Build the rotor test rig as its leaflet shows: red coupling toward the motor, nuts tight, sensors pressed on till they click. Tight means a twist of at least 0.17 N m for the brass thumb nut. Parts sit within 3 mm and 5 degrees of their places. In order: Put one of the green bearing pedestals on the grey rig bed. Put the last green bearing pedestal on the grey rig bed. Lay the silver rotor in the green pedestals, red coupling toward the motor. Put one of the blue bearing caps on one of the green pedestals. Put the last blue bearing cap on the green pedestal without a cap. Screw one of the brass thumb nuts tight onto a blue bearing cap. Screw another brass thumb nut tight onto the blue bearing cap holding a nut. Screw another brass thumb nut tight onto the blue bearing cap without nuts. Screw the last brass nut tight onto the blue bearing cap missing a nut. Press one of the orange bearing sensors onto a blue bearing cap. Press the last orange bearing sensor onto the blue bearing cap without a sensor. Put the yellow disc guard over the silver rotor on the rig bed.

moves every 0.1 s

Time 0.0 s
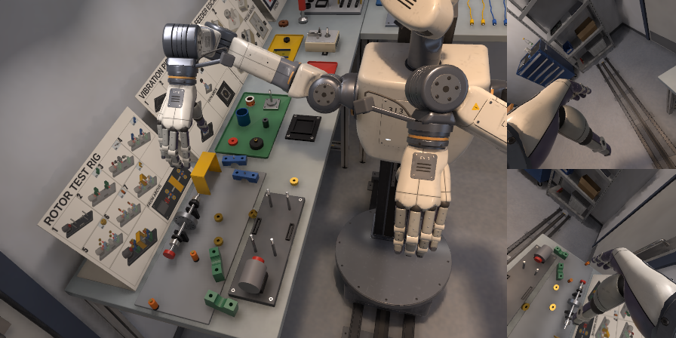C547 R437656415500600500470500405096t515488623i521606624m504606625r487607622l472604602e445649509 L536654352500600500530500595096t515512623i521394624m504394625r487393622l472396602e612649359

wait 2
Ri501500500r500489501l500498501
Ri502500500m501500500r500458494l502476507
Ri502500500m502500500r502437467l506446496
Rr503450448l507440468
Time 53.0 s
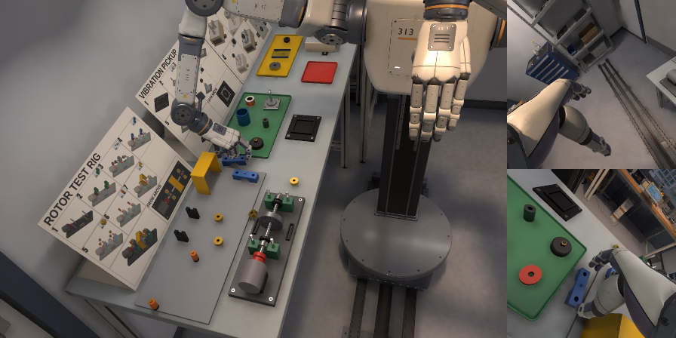C547 R442729479500600499599500485074t515502624i523591625m507592625r490541566l479539560e447610502 L545618381500600500530500595096t515512623i521394624m504394625r487393622l472396602e621614388

R497503507
hold
hold
hold
R501507500t500494500i500507500m500506500
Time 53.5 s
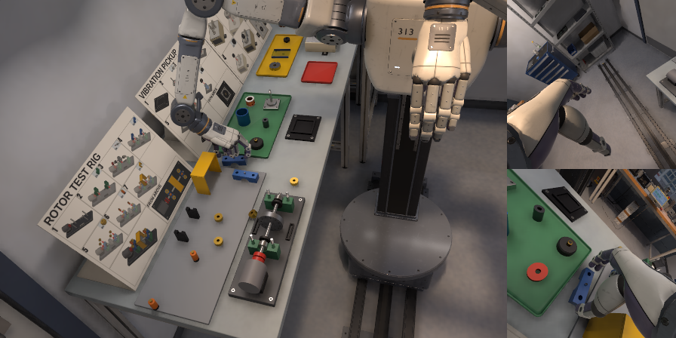C547 R441730480500600500599500488075t515502624i523591625m507592625r490541566l479539560e447611501 L545618381500600500530500595096t515512623i521394624m504394625r487393622l472396602e621614388

R502514499t500490500i500508501m500510500
R501516500t500492500
R500512500i500504500
R499507500
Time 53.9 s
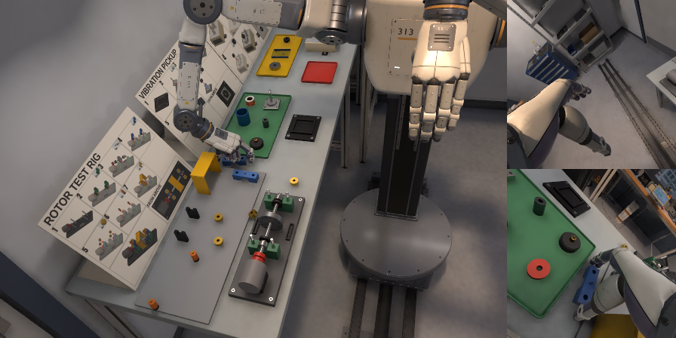C547 R442735480500600500599500488094t515492624i523600626m507601625r490541566l479539560e445615502 L545618380500600500530500595096t515512623i521394624m504394625r487393622l472396602e621614388

hold
hold
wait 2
Rt500505500i500495500m500495500
hold
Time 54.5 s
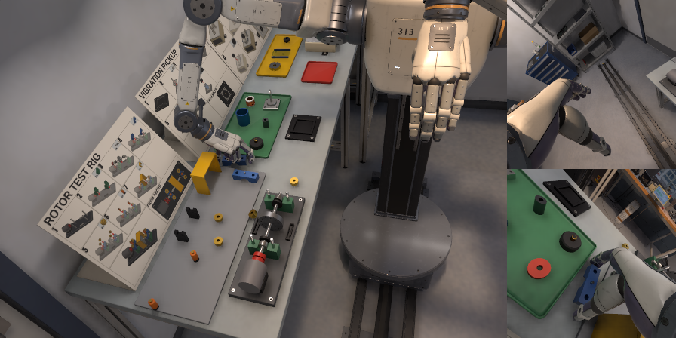C547 R442736480500600500599500488091t515494625i523600626m507601625r490541566l479539560e445616502 L545618380500600500530500595096t515512623i521394624m504394625r487393622l472396602e621614388

Rt500504500i500496500m500495500
Rt500504500i500496500m500495500
Rt500505500i500496500m500495500
Ri500496500m500495500
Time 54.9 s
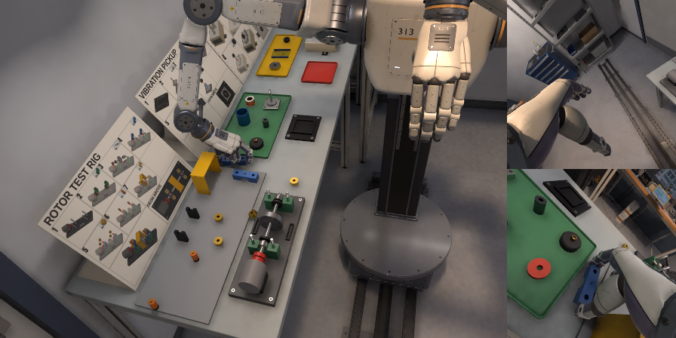C547 R442735480500600500599500488078t515500625i523593626m507593625r490541566l479539560e445616502 L545618380500600500530500595096t515512623i521394624m504394625r487393622l472396602e621614388

Rt500504500i500496500m500495500
Rt500501500i500501500m500499500
Rt500514501i500495501m500494500r500500499l500500499
Rt501528499i500488501m500488499r500500497l500500497
Rt502537496i499482500m499483498l501500497
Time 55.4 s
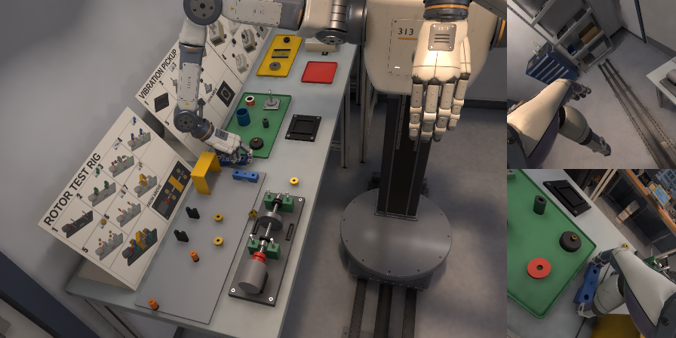C547 R442735480500600500599500488073t515503625i524591626m507591625r490541565l479539558e445616502 L545618380500600500530500595096t515512623i521394624m504394625r487393622l472396602e621614388

Rm499482498r500500497
Ri499482499r500500497l501501498
Rl501500498
Rr500500497l500500498
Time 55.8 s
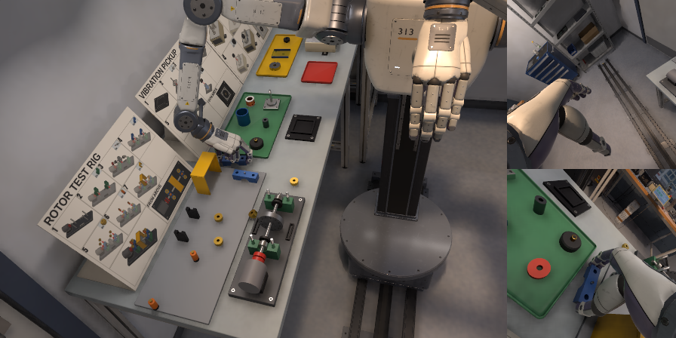C547 R442735480500600500599500488072t515504625i523591626m506591625r490540561l479540555e445616502 L545618380500600500530500595096t515512623i521394624m504394625r487393622l472396602e621614388

R500499500l500500498
R501493498r500501497l500500498e502493495
R503484496500501500500
R509478487500502500500t501535495r500501498l500501498
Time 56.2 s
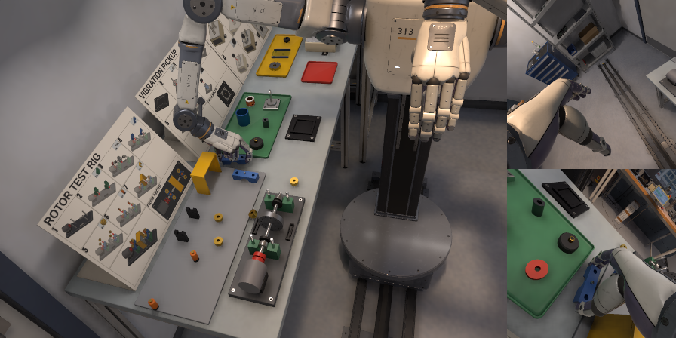C547 R442733479500600500599500488072t516504625i523591626m506591625r490541558l479539553e446613501 L545618381500600500530500595096t515512623i521394624m504394625r487393622l472396602e621613388

R518477473500503500500
R526479462501504500500
R529480457500504499500r499501499l500501499
R529481456500504499500
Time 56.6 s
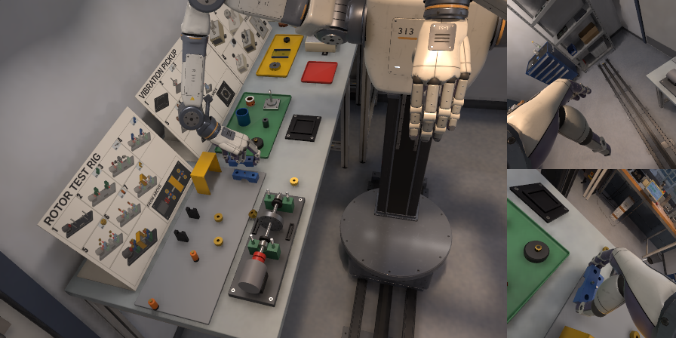C547 R451724466500600501599500483072t515504625i523591626m506591625r490542557l478541551e449605495 L545618380500600500530500595096t515512623i521394624m504394625r487393622l472396602e621613388

R529480456500504500500
R530479456500505500500e513483478
R530480456499505500500e513484478
R530480455499505500500e512487480
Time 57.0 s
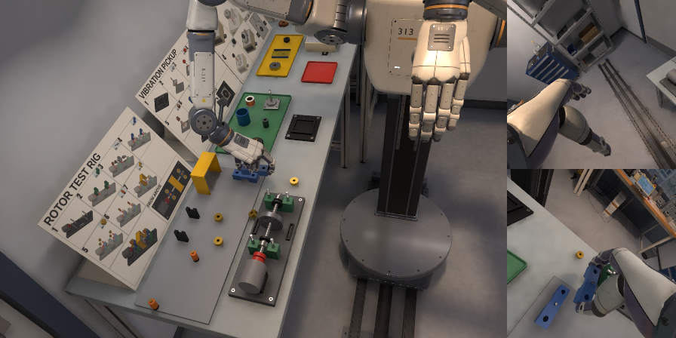C547 R463716448500600500597500477072t515504625i523591626m506591625r490542556l478541551e454598487 L545618381500600500530500595096t515512623i521394624m504394625r487393622l472396602e621614388

R530480456500504499500e507492489
R529481458500504499500e503498495
R526483462499504500500e500501498
R519490471499503500500e498504497
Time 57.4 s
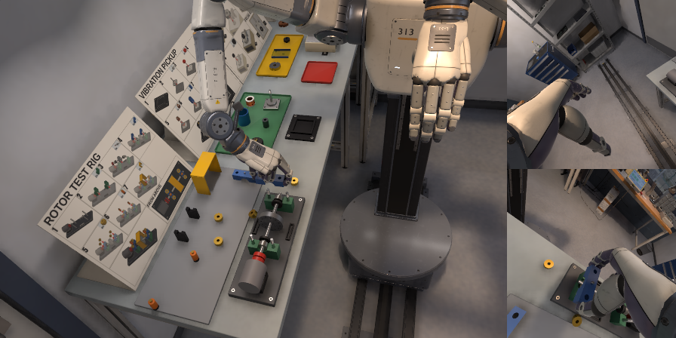C547 R474709431500600501596500471072t515504625i523591626m506591625r490542556l478541551e456596483 L545619380500600500530500595096t515512623i521394624m504394625r487393622l472396602e621614388

R510502484
R503509494
hold
R500502500
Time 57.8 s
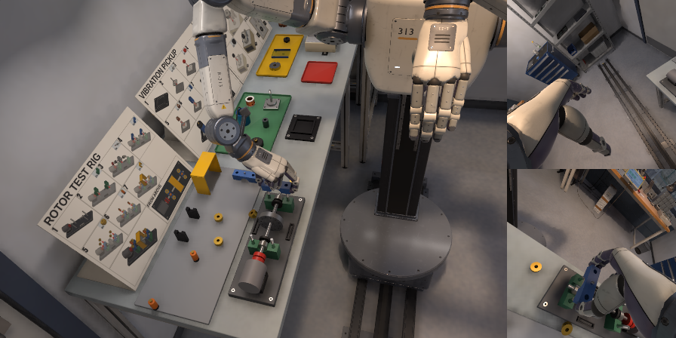C547 R477710427500600500595500470072t515504625i523591625m506591625r490542556l478541551e455599481 L545619380500600500530500595096t515512623i521394624m504394625r487393622l472396602e621613388

hold
hold
R500500500
R500502500498501501500
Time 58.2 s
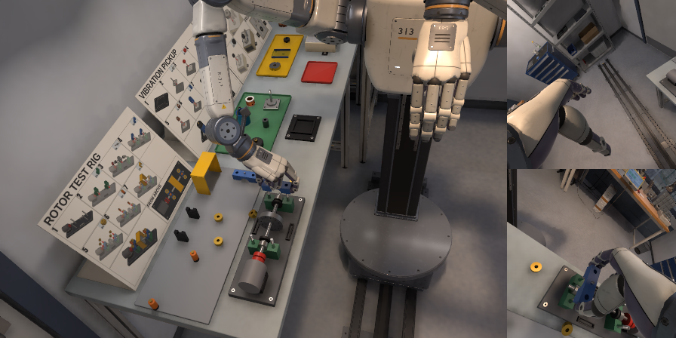C547 R477710427500600500595500470072t515504625i523591625m506591625r490542556l478541551e455599481 L545618381500600500530500595096t515512623i521394624m504394625r487393622l472396602e621613388

R500504501496501502500
R500506502
R500506501
R500506500
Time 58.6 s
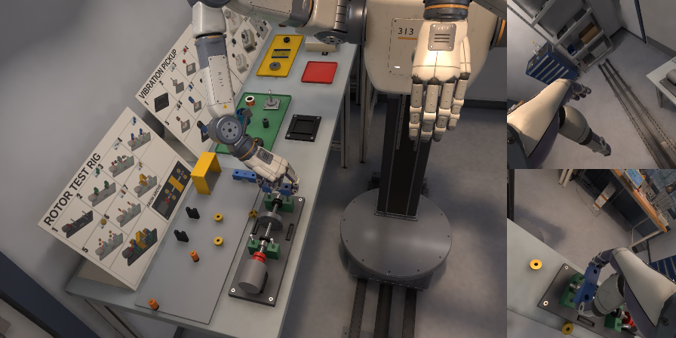C547 R477713427498600496595501469072t515504625i523591626m506591625r490542556l478541551e454600482 L545618381500600500530500595096t515512623i521394624m504394625r487393622l472396602e621613388

R500506500
R500506500
R500506500
R500506500
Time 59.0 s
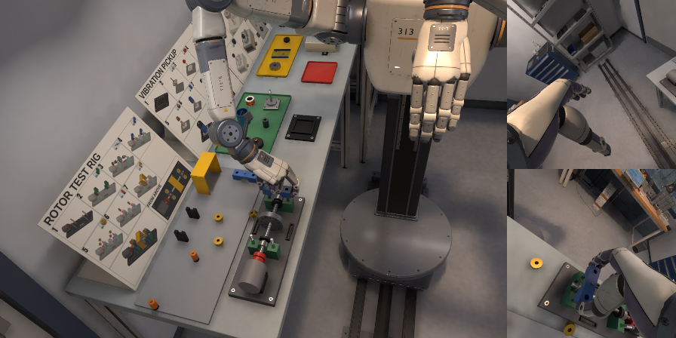C547 R477715427498600497595501469072t515504625i523591626m506591625r490542556l478541551e453602481 L545619380500600500530500595096t515512623i521394624m504394625r487393622l472396602e621613388

R500506500
R500505500
R500505500
R500506500
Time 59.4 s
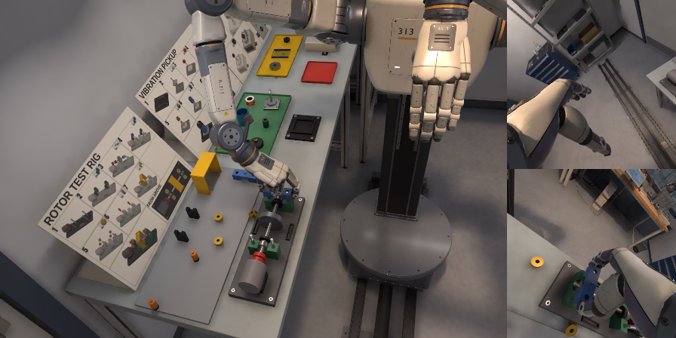C547 R477717427498600497595501469072t515504625i523591626m506591625r490542556l478541551e453604481 L545618380500600500530500595096t515512623i521394624m504394625r487393622l472396602e621613388

R500506500
R500506500
R500506500
R501506500
